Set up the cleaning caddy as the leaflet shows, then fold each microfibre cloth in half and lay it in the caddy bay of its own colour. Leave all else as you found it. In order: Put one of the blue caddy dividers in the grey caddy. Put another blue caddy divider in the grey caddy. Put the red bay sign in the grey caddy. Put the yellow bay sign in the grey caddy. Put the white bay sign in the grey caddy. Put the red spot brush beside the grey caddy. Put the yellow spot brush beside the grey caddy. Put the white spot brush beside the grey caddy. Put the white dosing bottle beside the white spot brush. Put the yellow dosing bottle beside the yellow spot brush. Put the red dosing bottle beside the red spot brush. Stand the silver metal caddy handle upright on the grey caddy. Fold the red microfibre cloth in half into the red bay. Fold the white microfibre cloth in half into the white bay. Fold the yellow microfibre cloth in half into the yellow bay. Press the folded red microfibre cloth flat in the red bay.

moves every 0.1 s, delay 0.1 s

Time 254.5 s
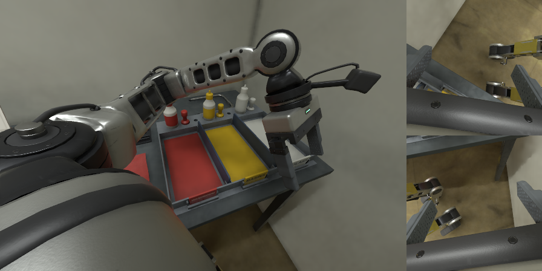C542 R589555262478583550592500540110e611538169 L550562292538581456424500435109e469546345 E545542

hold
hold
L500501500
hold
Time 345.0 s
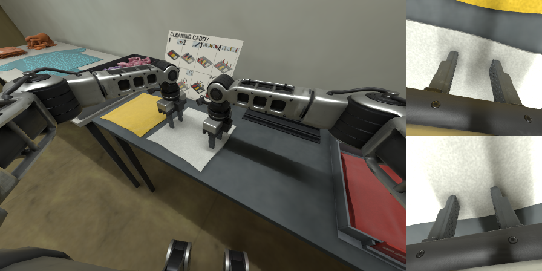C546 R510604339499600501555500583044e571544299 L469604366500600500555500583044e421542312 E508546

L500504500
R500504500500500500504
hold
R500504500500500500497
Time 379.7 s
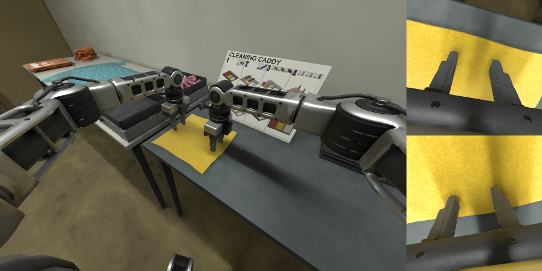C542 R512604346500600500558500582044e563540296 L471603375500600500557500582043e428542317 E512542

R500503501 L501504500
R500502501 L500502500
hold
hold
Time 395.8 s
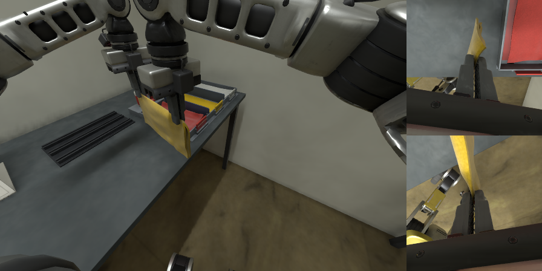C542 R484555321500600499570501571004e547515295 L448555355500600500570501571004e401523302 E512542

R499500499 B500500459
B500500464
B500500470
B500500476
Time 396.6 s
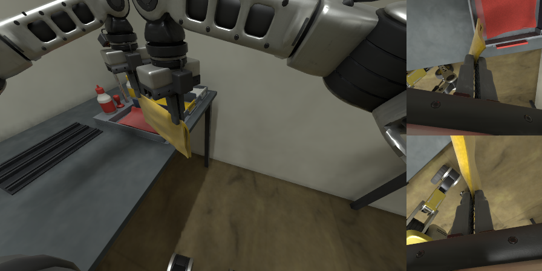C542 R483555321500600499570500571004e548515294 L448555355500600500570500571004e402523304 E512542

B510500500
B521500500
B532500500
B542500500
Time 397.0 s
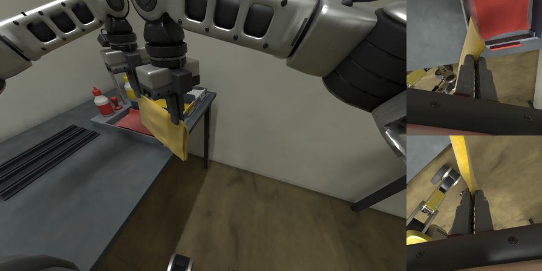C542 R483555321500600500570500571004e548515292 L448555355500600500570500571004e402523303 E512542

B550500500
B557500500
B562500500
B565500500
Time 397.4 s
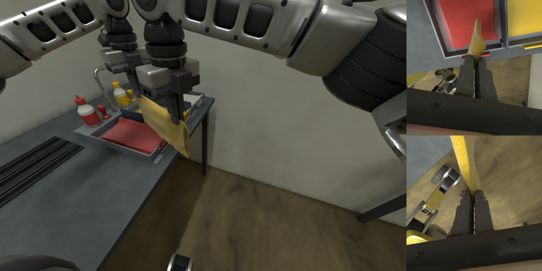C542 R483555321500600500570500571004e548515294 L448555355500600500570500571004e403523304 E512542

B567500500
B568500500
B567500500
B564500500
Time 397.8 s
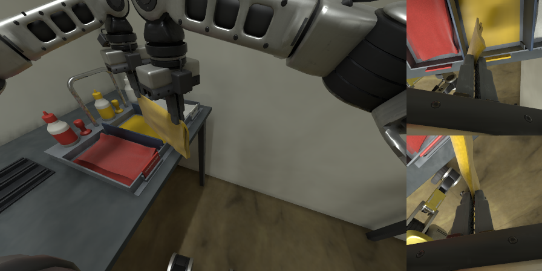C542 R483555321500600499570500571004e548515290 L448555355500600500570500571004e402523300 E512542

B559500500
B553500500
B545500500
B536500500
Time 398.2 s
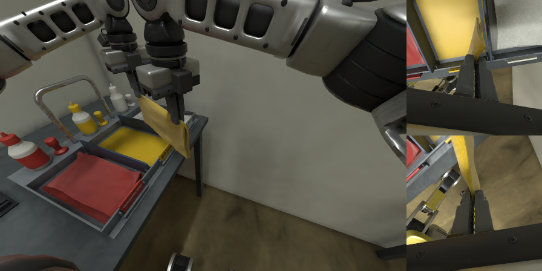C542 R483555321500600499570501571004e548515291 L448555355500600499570501571004e402523301 E512542

R500499499 B527500500
B516500500
B506500502
B500500510
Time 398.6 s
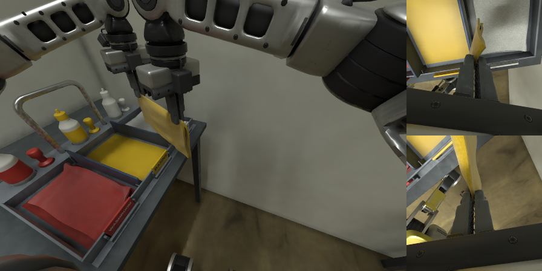C542 R483555321500600499570501571004e548514293 L448555355500600499570501571004e402523303 E512542

B499500524
R499500500 L499500500 B500500541
B501500554
L498500500 B501500564
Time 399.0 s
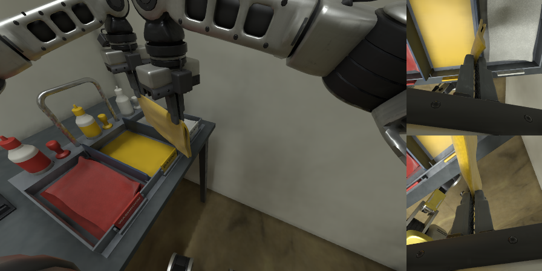C542 R483555321500600499570501571004e548514293 L448555355500600500570501571004e402523304 E512542

R499500500 B501500569
R499500500500499500500 L499500499500499500500 B500500569
B500500565
B500500557
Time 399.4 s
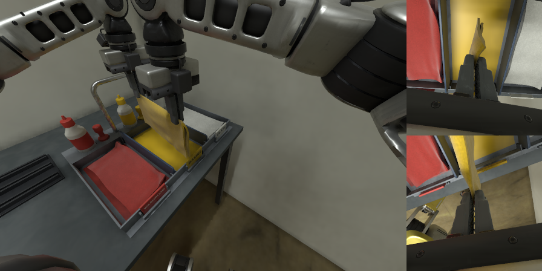C542 R483555321500600499570500571004e548514293 L448555355500600500570500571004e402523304 E512542

B500500546
R501500500 L501500501 B500500531
B500500515
R502500500 L503500501
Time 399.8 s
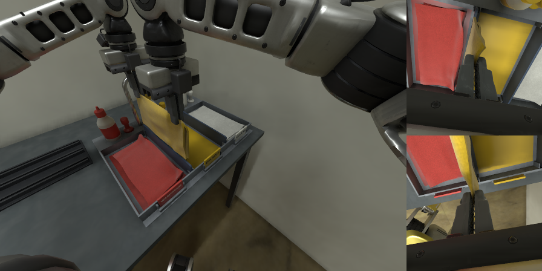C542 R483555321500600499570500572004e548514293 L448555355500600500570500571004e403523304 E512542

hold
hold
L499500500
hold
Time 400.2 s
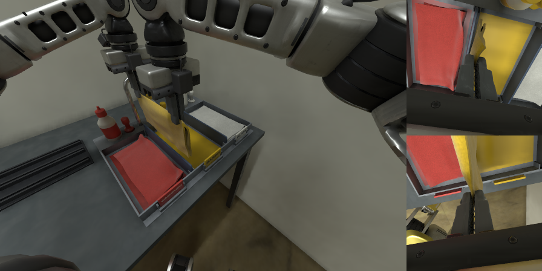C542 R483555321500600499570500572004e548515294 L448555355500600500570500571004e403523304 E512542

hold
hold
hold
E505502
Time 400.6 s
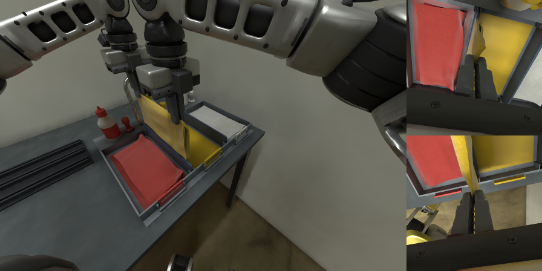C542 R483555321500600499570500572004e548515294 L448555355500600500570500571004e403523304 E512542

E519505
E532508
E533508
hold
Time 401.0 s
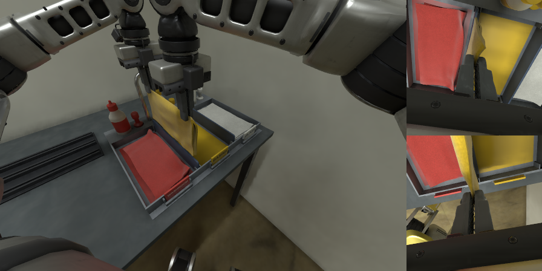C543 R491555322500600499575500566004e553514289 L458555359500600500576500566004e409522312 E517543

hold
hold
hold
hold
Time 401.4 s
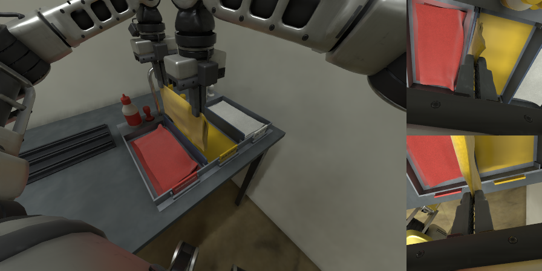C544 R496554322500600499579500561004e556514286 L466555361500600500579500561004e413522317 E520544

hold
hold
hold
hold
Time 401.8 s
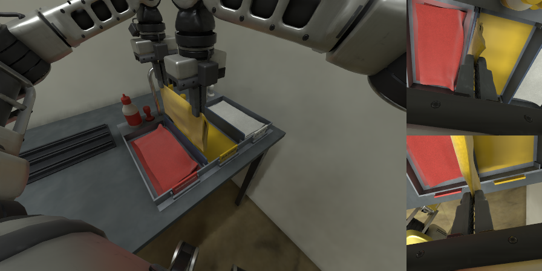C544 R496554322500600499579500561004e556514286 L466555361500600500579500561004e414522317 E520544

hold
hold
hold
hold
R506501507 L506501507
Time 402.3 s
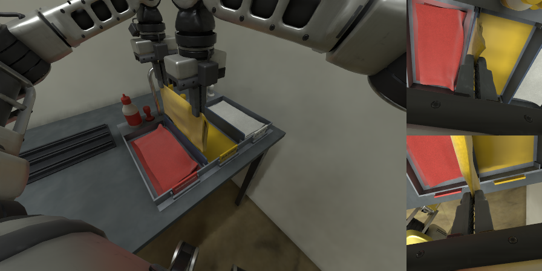C544 R496554322500600499579500561004e556514286 L466555361500600500579500561004e414522317 E520544

R512502513 L512502513
R513507512 L513506512
R508513507501500500500 L509511506501499500500
R503518502 L504517503
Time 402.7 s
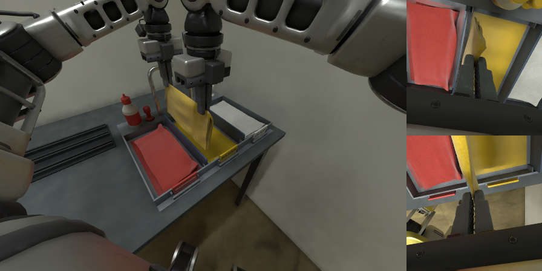C544 R499555326500600499579501561004e558515287 L469555365500600499579501561004e418522319 E520544

R502522500 L501523502
R502525501 L501526501
R502523501 L502524501
R501514500 L501514500
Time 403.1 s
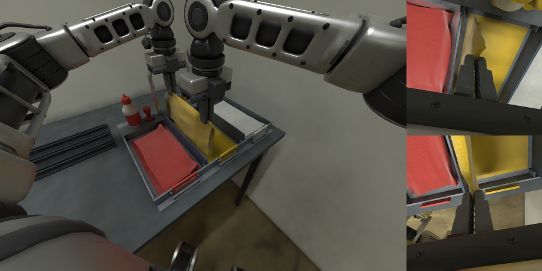C544 R501565327500600500579500561004e560520288 L471565366500600500579500562004e418526320 E520544

L500505500
R500500500 L500500500
R500500500
hold
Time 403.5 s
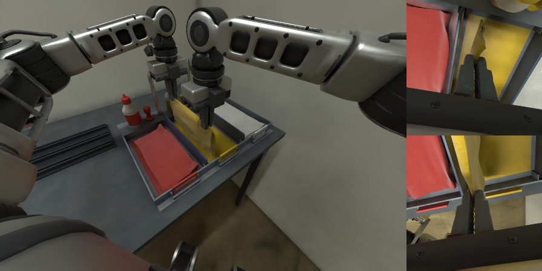C544 R501569327500600500579500561004e561522288 L471569366500600500579500562004e417528320 E520544

hold
hold
hold
hold
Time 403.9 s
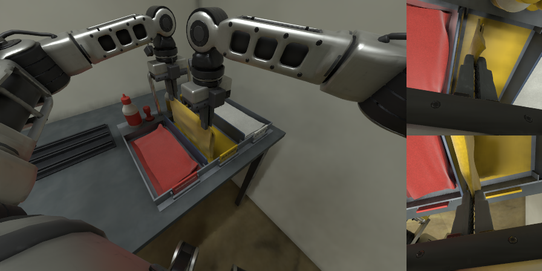C544 R501569327500600500579500561004e561522288 L471569366500600500579500562004e417528320 E520544

hold
hold
hold
hold
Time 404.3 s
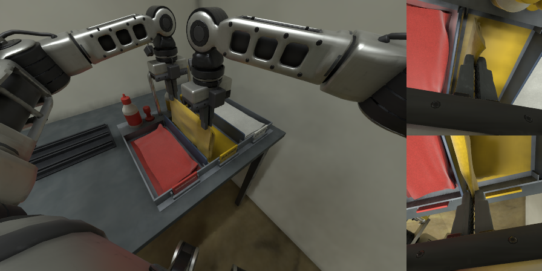C544 R501569327500600500579500561004e561522288 L471569366500600500579500562004e417528320 E520544

hold
hold
hold
hold
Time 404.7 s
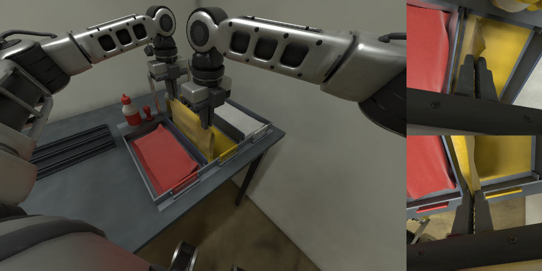C544 R501569327500600500579500561004e561522288 L471569366500600500579500562004e417528320 E520544

hold
hold
hold
hold
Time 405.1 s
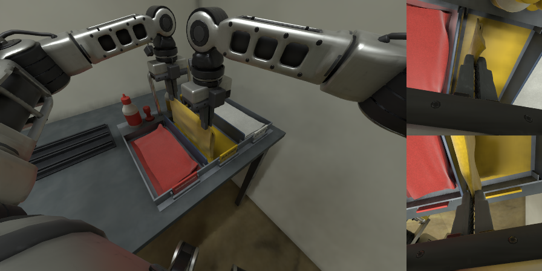C544 R501569327500600500579500561004e561522288 L471569366500600500579500562004e417528320 E520544

hold
hold
hold
hold
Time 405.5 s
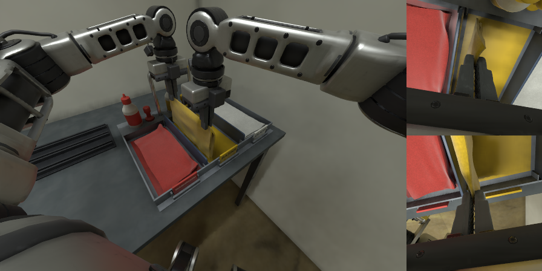C544 R501569327500600500579500561004e561522288 L471569366500600500579500562004e417528320 E520544

hold
hold
hold
hold
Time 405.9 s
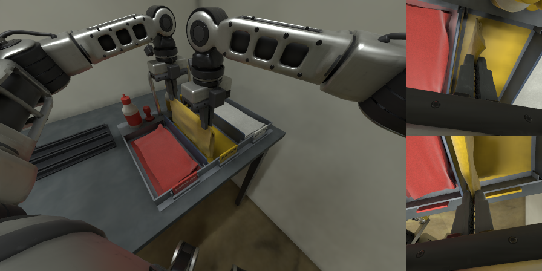C544 R501569327500600500579500561004e561522288 L471569366500600500579500562004e417528320 E520544

hold
hold
hold
hold
R502509502500499500500 L501510502500500500500
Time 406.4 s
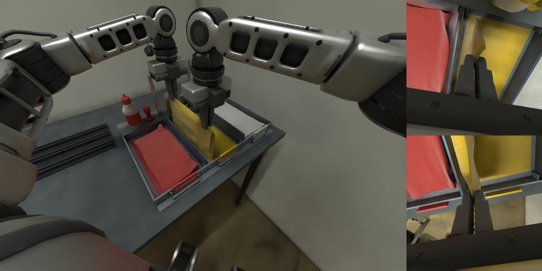C544 R501569327500600500579500561004e561522288 L471569366500600500579500562004e417528320 E520544

R505518505 L504520504
R508521508e505508501 L508522506
R511519509 L512518508
R514519510 L515518510
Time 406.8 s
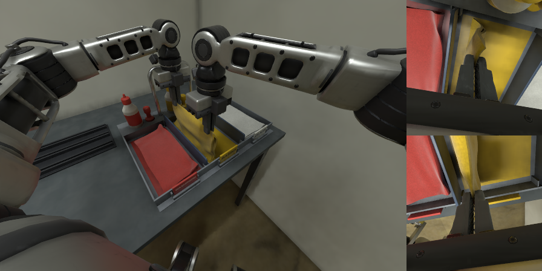C544 R504576329500600500579500562004e562526288 L473576368500600500579500562004e419531321 E520544

R517521511 L516520513
R517520513 L516521514
R516520513 L516521513
R516521513 L516522512
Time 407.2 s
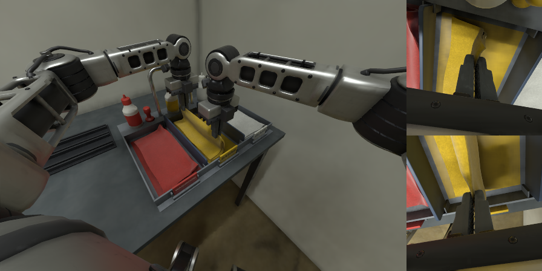C544 R510585335500600500579500562004e566530288 L480585373500600500579500562004e427534324 E520544

R516523513 L515523512
R516522513 L515523513
R515520512 L514521513
R513518510 L513518511
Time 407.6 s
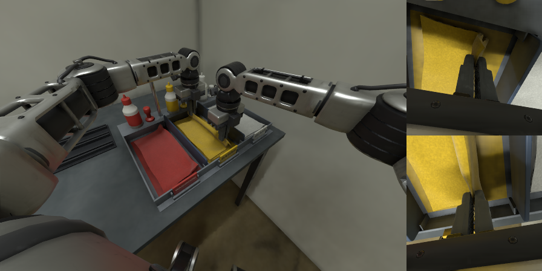C544 R516593339500600500579500562004e567536288 L486594378500600500579500562004e436538326 E520544

R511516508 L510515508
R508512506 L508511506
R507508504 L505508504
R504505501 L502505502
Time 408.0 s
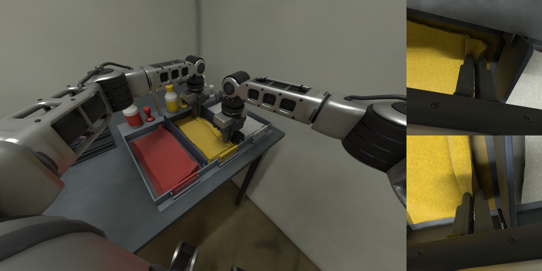C544 R521600344500600500579500562004e567540288 L491600382500600500579500562004e445541327 E520544

hold
hold
hold
R501499501 L501499502
R502498502500500500514 L502497502500500500514
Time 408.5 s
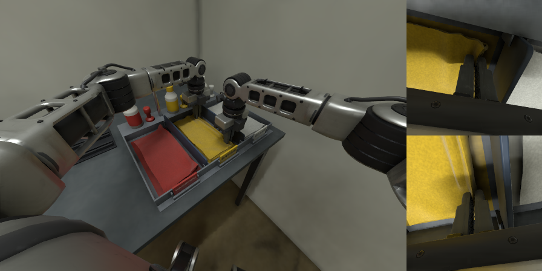C544 R522601344500600500579500562004e568540288 L491601382500600500579500561004e446542327 E520544

R502498503500500500509 L503497502500500500509
R501498502500500500511 L503497501
R500496502 L502496501500500500506
R500495502500500500505 L502494501500500500507
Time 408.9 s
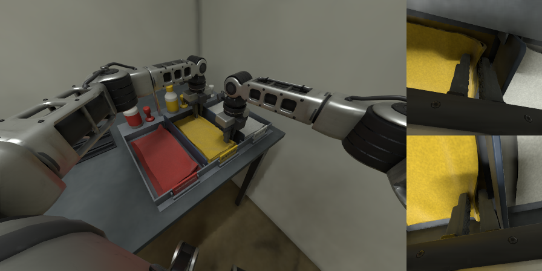C544 R523600344500600500579500562015e568540288 L492600383500600500579500561013e448541327 E520544

R501492502 L502492501
R502488501e501490501 L503489501
R502483501 L502483501e502488501
R501477501500500500508 L501477500500500500507
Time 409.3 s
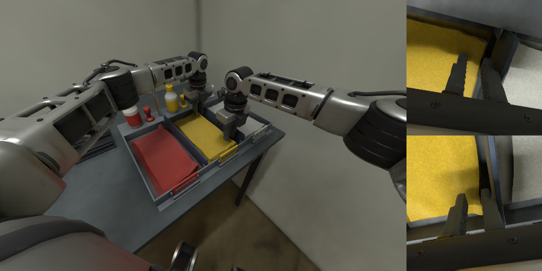C544 R523596345500600500579500562020e568537288 L493596384500600500579500562020e449540327 E520544

R497468499 L496468498
R492462495500500500516 L491463494500500500517
R484460488 L482460487
R479462481500500500533 L477462479500500500533
